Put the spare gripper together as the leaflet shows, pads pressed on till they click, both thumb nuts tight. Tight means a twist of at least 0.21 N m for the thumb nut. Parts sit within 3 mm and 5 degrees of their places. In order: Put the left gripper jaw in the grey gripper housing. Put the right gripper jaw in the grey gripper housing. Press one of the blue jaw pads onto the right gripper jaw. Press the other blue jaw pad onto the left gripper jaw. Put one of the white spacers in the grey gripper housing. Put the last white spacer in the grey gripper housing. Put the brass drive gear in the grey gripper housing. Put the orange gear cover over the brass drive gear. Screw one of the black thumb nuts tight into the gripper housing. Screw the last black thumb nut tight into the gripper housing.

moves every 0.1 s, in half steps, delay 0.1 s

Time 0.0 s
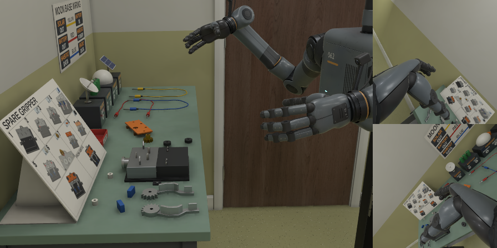C520 R510555616471516406412533533096t517487622i529606624m506607625r482607621e606606658 L546571456417521551552497586096t517513622i529394624m506393625r482393621e675605446

hold
B500500504
B500500515
B500500531
R500500497 L500500497e504494499 B500500546
R499500496 L502500496e506490498 B500500557
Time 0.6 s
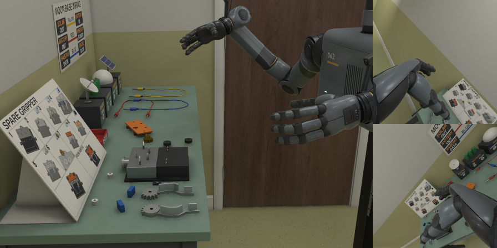C520 R507555608476516404410533528096t517487622i529606624m506607625r482607621e602606656 L552570450414522546547497588096t517513622i529394624m506393625r482393621e679605447

R499500496 Le506492498 B500500565
B500500571
L503500500 B500500573
B500500573
R502498499 B500500568
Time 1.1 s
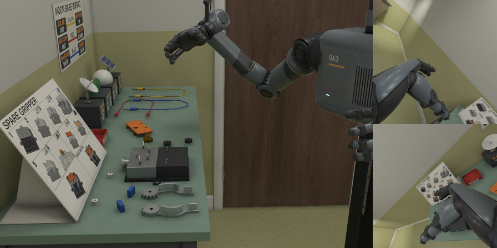C520 R496555573501516401406533504096t517487622i529606624m506607625r482607621e577606644 L580571431405522523523497597096t517513622i529394624m506393625r482393621e703604460

B500500561
B500500550
R500500503 L498500501 B500500537
B500500523
R498500504 L496500501
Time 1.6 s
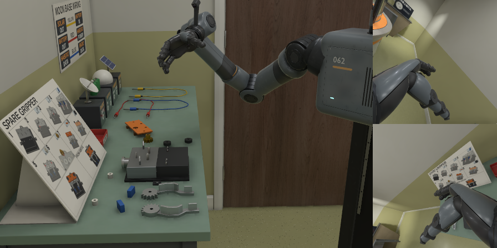C520 R494555544521516403407533486096t517487622i529606624m506607625r482607621e557605628 L604571422402521504503497600096t517513622i529394623m506393625r482393621e721604477

R498500504 Le492512496
hold
hold
hold
hold
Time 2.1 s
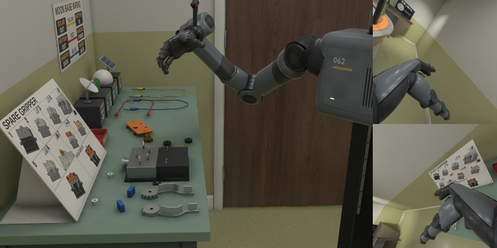C520 R494555544521516403407533486096t517487622i529606624m506607625r482607621e557606628 L603571422402521504503497600096t517513622i529394623m506393625r482393621e720605476

hold
Rr500498500
Rr502475501
Rr505445485
Rr505440460
Rr502460446
Rr501485463
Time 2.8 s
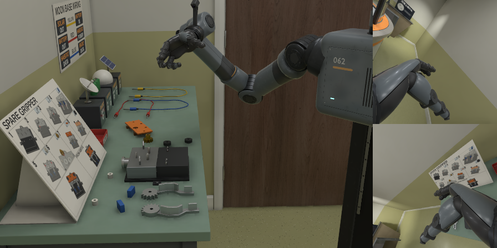C520 R494555544521516403407533486096t517487622i529606624m506607625r487546596e557606628 L603571422402521504503497600096t517513622i529394623m506393625r482393621e720605476

Rr500497485
Rr500500495
hold
R502498496r500501497
R505492491496498501500
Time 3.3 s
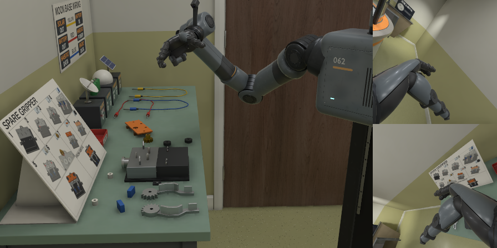C520 R494555544521516403407533486096t517487622i529606624m506607625r487540568e557606628 L603571422402522504503497600096t517513622i529394623m506393625r482393621e720605476

R510484478491494502500e496498498
R516476469488492502500e492494499
R522470461483490501500e490494498
R530462452479486500500e486496496
R536456446476484499500e482492494
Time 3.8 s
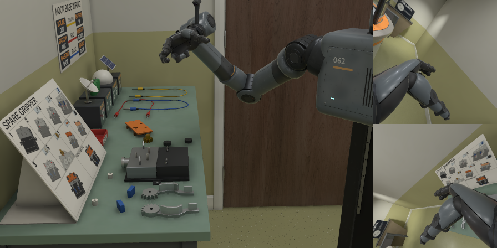C520 R497549538526508404407530478096t517487622i529606623m506607625r487540567e555605627 L603571422402522504503497600096t517513622i529394623m506393625r482393621e720605476

R541450443472484497500e482492494
R545446442468482493500e481490493
R549442443464480488500e480490491
R552440446460480484500e478490487
R550442448461480478500e478488490
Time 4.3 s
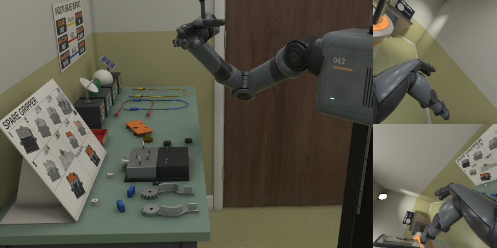C520 R509534522541481411414525455096t517487622i529606623m506607625r487540567e549602625 L603571422402522504503497600096t517513622i529394623m506393625r482393621e720605476

R546444452460480471500e477484491
R537448456462482464500e475482489
R525456461464486457500e475482489
R513468463468488449500e475480489
R499486462473492442500e477478491
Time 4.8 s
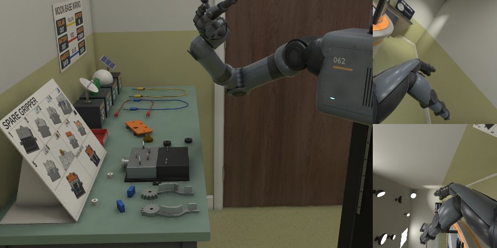C520 R520518510543440433431526433096t517487622i529606623m506607625r487540567e542597622 L603571422402522504503497600096t517513622i529394623m506393625r482393621e720605476

R484506459479498437500
R470530458488504432500
R463556458495508429500e478470492
R454582460502514425500e478472490
R448604466509520420500e477468491
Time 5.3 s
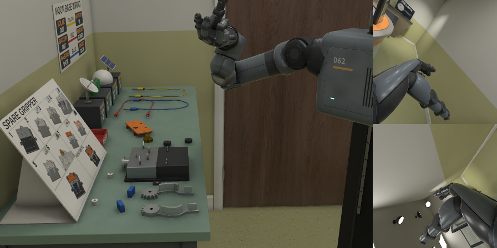C520 R513521500500416446454548425096t517487622i529606623m506607625r487540567e536591620 L603571422402522504503497600096t517513622i529394623m506393625r482393621e720605476

R438612479507522408500e476464486
R431596492494522393500e471468478
R432562500475522386500e465468464
R443530498459520388500e465474459
R459512495453518394500e470478458
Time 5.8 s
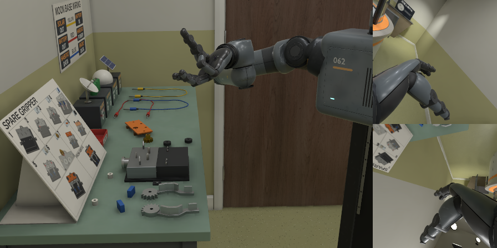C520 R494547495426449457497567426096t517487622i529606623m506607625r487540567e529584614 L603571422402522504503497600096t517513622i529394623m506393625r482393621e720605476

R478508492454518398500e472476461
R491512492459520401500e475472466
R499520490465522405500e477470470
R505528493473524408500e482468479
R510530499479526413500e487466485
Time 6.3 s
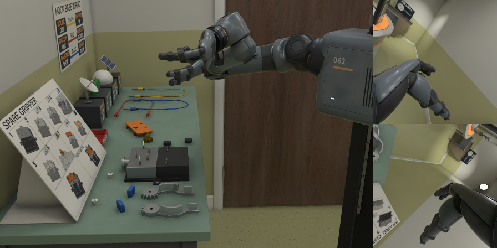C520 R487554494405522480524517404096t517487622i529606623m506607625r487540567e522577604 L603571422402521504503497600096t517513622i529394623m506393625r482393621e720605476

R515530506483528418500e491466489
R519526507487528422500e493468495
R523520509491528430500e495468497
R526512509493528435500e496470498
R529508510495528441500e496476495
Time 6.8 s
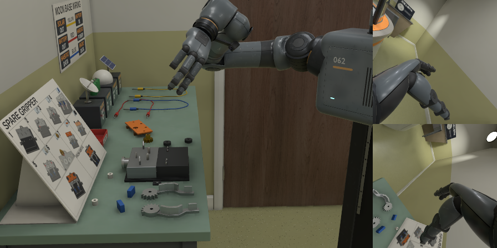C520 R493563495441581492501491400096t517487622i529606623m506607625r487540567e519568601 L603571422402522504503497600096t517513622i529394623m506393625r482393621e720605476

R529502510499526449500e497474497
R526498509500522456500e499478498
R525494508499520462500e498482501
R522494508499516467500e499488498
R518494506501514473500e498492501
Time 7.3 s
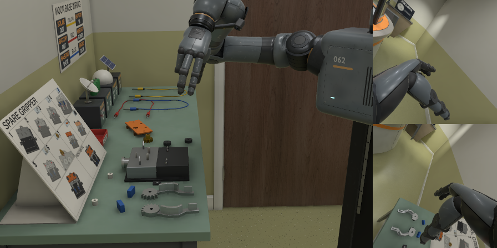C520 R502564498483599499475494403096t517487622i529606623m506607625r487540567e519562601 L603571422402522504503497600096t517513622i529394623m506393625r482393621e720605476

R515494506502510480500e501486502
R511496504501508486500
R507496502
hold
hold
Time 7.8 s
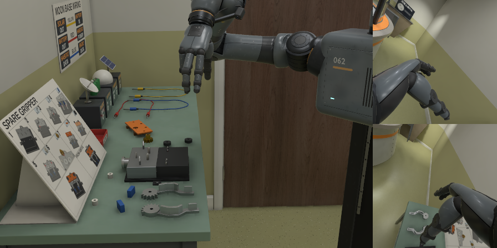C520 R506563499500600500466500406096t517487622i529606623m506607625r487540567e519559601 L603571422402521504503497600096t517513622i529394623m506393625r482393621e720605476

hold
R492520494494500505500t500505501i499495501m500494500
R486540486486500512500t500511502i499489501m500489500
R482554481483500517500t500513502i499489501m500488500
R479562478481500518500t500512501i499488500m500488500
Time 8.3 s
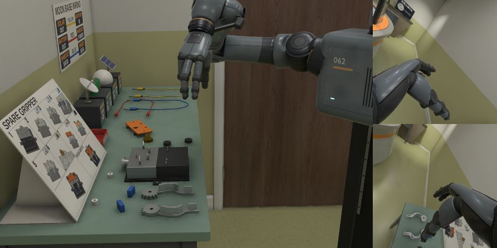C520 R503570496492599492466490406085t517495623i528596625m506597625r487540567e520563605 L603571422402522504503497600096t517513622i529394623m506393625r482393621e720605476

R478570474483500517500i499488500m500488500
R476574471486500514500i499489500m500488500
R474576469492500509500t500503498i499488500m500488500
R473576471494500505500t500508499i499488500m500488500
R473576471497500503500t500511500i499488500m500488500
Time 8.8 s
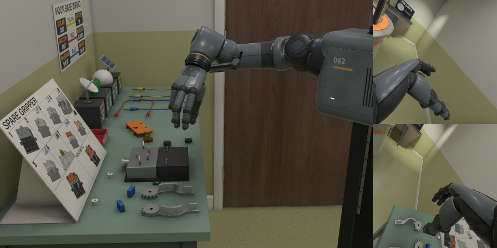C520 R497588489482597483468477408060t517505624i527580625m506581625r487540567e522572606 L603571422402522504503497600096t517513622i529394623m506393625r482393621e720605476

R473576471500500500500t500512500i499493500m500489500
R473576471506500495500t500511500i499494500m500495500
R471576472509500489500t500510500m500496500
R473572473513500487500t500501500
R475570474514500483500t501511498i499492498m500492498r500500498
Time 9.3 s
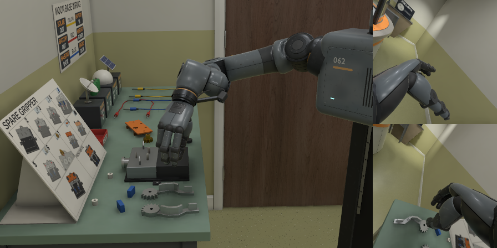C520 R489609481487598487467483407032t517521624i525569625m506569625r487540567e521582598 L603571422402522504503497600096t517513622i529394623m506393625r482393621e720605476

R477566475514500483500t500503500i500499500m500499500r500499500
R481562480513500487500t500502500r500500501
R487554487508500491500t500508498i500498499m500498499r500500499
R492544494506500495500t499501500i500502500m500502500r500501500
R497524497
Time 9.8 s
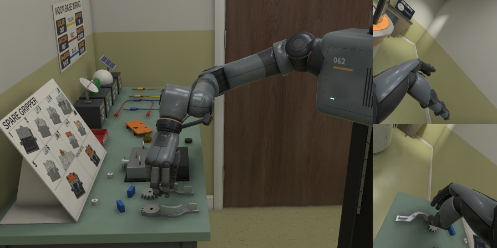C520 R484626476500600498466498406021t517528623i525565624m506565624r487540566e520587586 L603571422402522504503497600096t517513622i529394623m506393625r482393621e720605476

R500508500500500500500m500503501r500500501
hold
R500498500
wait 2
R499510498
R499522498
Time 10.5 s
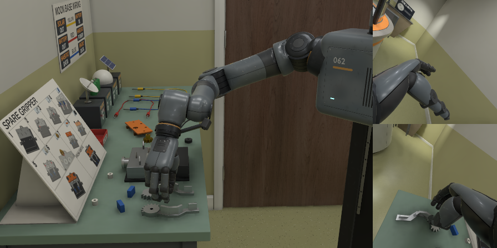C520 R484628476500600499466499406026t517526623i525568624m506568625r487540567e520588585 L603571422402522504503497600096t517513622i529394623m506393625r482393621e720605476

R499532498
R497536497500502500500
R499534498
R500526500
R500514500
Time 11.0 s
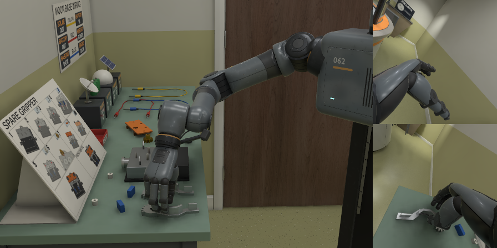C520 R484636475501600499465499406026t517526623i525568624m506568625r487540567e521592584 L603571422402522504503497600096t517513622i529394623m506393625r482393621e720605476

hold
hold
hold
Rt500505500i500496500m500495500
hold
Rt500505500i500495500m500495500
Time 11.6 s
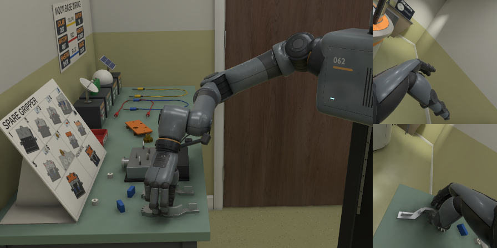C520 R484637475500600499465499406020t517529623i525565625m506565625r487540567e521592584 L603571422402522504503497600096t517513622i529394623m506393625r482393621e720605476

Rt500504500i500495500m500495500
Rt500503500i500495500m500495500
Rt500503500i500495500m500495500
Rt500503500i500495500m500495500
Rt500504500i500495500m500495500
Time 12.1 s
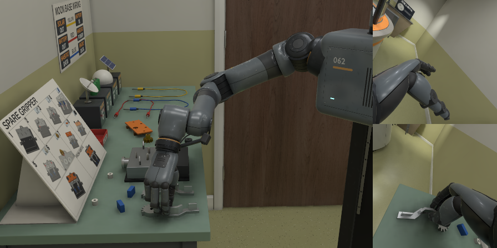C520 R484637475500600499465499406009t517533623i525559625m506558625r487540567e521592584 L603571422402522504503497600096t517513622i529394623m506393625r482393621e720605476

Rt500504500i500495500m500495500
Rt500504500i500495500m500499500
Rt501504499i500498499m500497499
Rt502514495i500494497m500493496r500500498
Rt503523490i499489494m500488493r500500497
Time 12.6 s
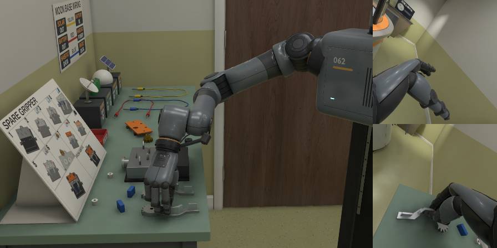C520 R484637475500600499465499406003t517536624i524555625m506555625r487540567e521592584 L603571422402521504503497600096t517513622i529394623m506393625r482393621e720605476

Rt503524489i499488495m500488493
R500488500t503524490i499487495m500487494r500500497
R500470500m500488494r500500497
R498448517491500511500i499486494
R497428544476502528500r500500497
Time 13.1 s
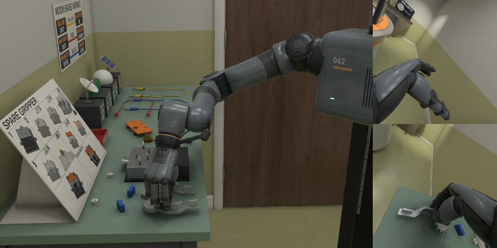C520 R483633475499600498465498406000t517538623i524555625m506554624r487540562e521591584 L603571422402522504503497600096t517513622i529394623m506393625r482393621e720605476

R497424571465504542500
R498434591461504550500
R497446602469502544500r500501497
R490448607485504528500
R484456612502506509500
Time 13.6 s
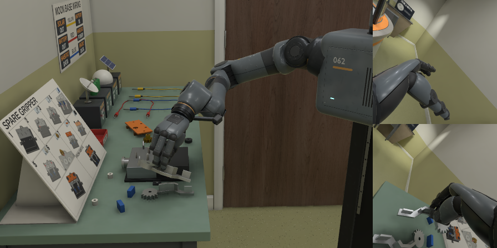C520 R481615497463588472470460413000t517538623i524555624m506554624r487541558e531589614 L603571422402521504504497600096t517513622i529394623m506393625r482393621e720605476

R480472616517506486500e523338572
R482492603525504471500r500501499e515302537
R485508575526502463500e505330493
R482516559524504460500e496402477
R481524549519504463500e492494491
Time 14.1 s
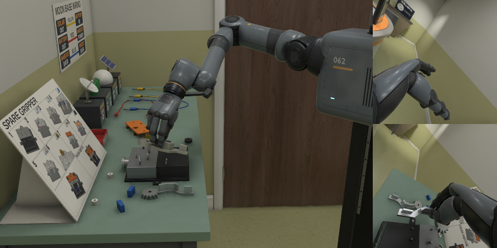C520 R477612523479597488462481410000t517538623i524555624m506554624r486542556e538552628 L604571422402521504503497600096t517513622i529394623m506393625r482393621e720605476

R490538537516502469500e486546496
R496536527512502477500e487548497 Le502498499
R499516511e494524499
R501502502502500499500e499504498
Le500500500
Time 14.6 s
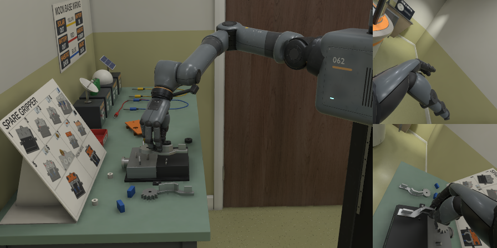C520 R476619530499600498458498409000t517538623i524555624m506554624r486542556e535556626 L603571422402522504503497600096t517513622i529394623m506393625r482393621e720605476

hold
hold
R500506503497492500500
R500506503496484501500
R500504503497486503500
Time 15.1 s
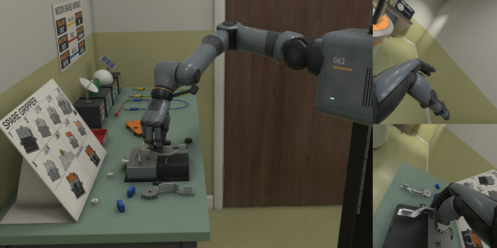C520 R476620530499600496462496407000t517538623i524555624m506554624r486542556e535556626 L603571422402522504503497600096t517513622i529394623m506393625r482393621e720605476

R500504503
R501504502
R500506500
R500506500
R500504500
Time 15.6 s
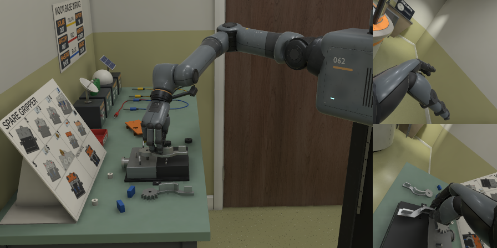C520 R476621531498600495466495406000t517538623i524555624m506554624r486542556e535557627 L603571422402522504503497600096t517513622i529394623m506393625r482393621e720605476

R500502500
hold
hold
R502506499
R504514499
R503518500
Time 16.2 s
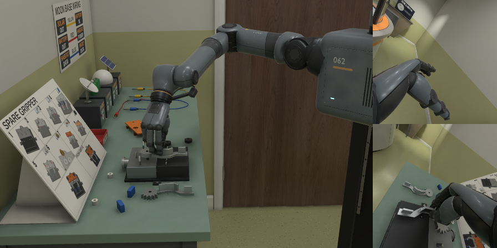C520 R476622531498600495466495406000t517538623i524555624m506554624r486542556e535558627 L603571422402522504503497600096t517513622i529394623m506393625r482393621e720605476

R501516502
R502510499
R502504499
hold
hold
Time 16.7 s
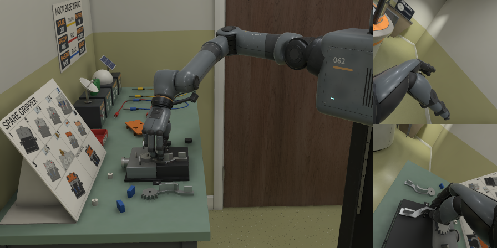C520 R476626530498600495467495406000t517538623i524554624m506554624r486542556e535560627 L603571422402521504503497600096t517513622i529394623m506393625r482393621e720605476

hold
Rt501517493i499491496m500491495
Rt500506498i500497499m500497499
R497496503t500499500i500501500m500501500
R497494503t500499500i500501500m500501500
R497488503t500498500i500502500m500502500
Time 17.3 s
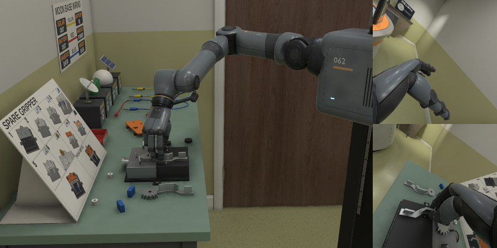C520 R476625530498600495467495406002t517537623i524555624m506555625r486542556e535560627 L604571422402521504503497600096t517513622i529394623m506393625r482393621e720605476

R497480500t500498500i500502500m500502500
R502466490499492506500t500495500i501506500m500507500r500499502
R508458478500480513500t500490500i501511500m500511500r500499505
R512474458500464518500t500492500m500510500r500500506
R512496443500452518500r500499506
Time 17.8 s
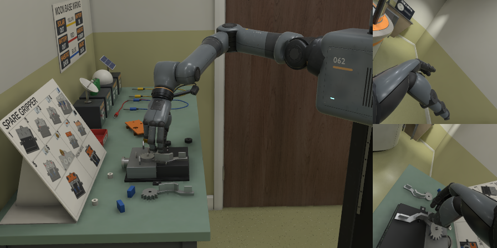C520 R477618527492600495476493403018t517529623i525564624m506564625r487541559e535557626 L603571422402521504503497600096t517513622i529394623m506393625r482393621e720605476

R510512434502444512500t500498500r500499505
R510516431504442502500r500499504
R510518434509444489500
R509520443514452483500
R508532460511468485500r500500501
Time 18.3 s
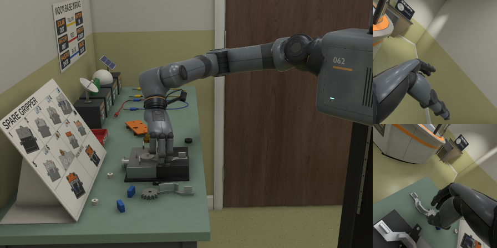C520 R480622510493600495527497404026t516526623i525568624m506568625r487540566e525576611 L603571422402522504503497600096t517513622i529394623m506393625r482393621e720605476

R505540478507482489500
R502528493
hold
R500502503
hold
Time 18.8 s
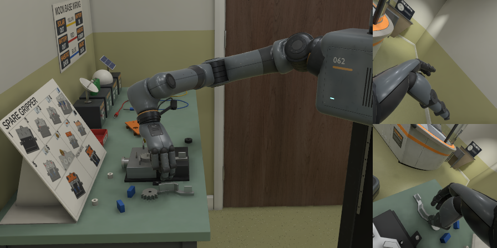C520 R481628506500600499539499408026t516526623i525568624m506568625r487540567e521582598 L603571422402522504503497600096t517513622i529394623m506393625r482393621e720605476

hold
hold
hold
R498498501
hold
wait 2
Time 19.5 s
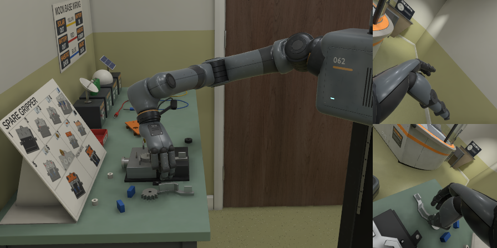C520 R481628506500600499538499408026t516526623i525568624m506568625r487540567e521582599 L603571422402522504503497600096t517513622i529394623m506393625r482393621e720605476

R499510498
R499522498501498502500
R499534498
R499538498
R500532500
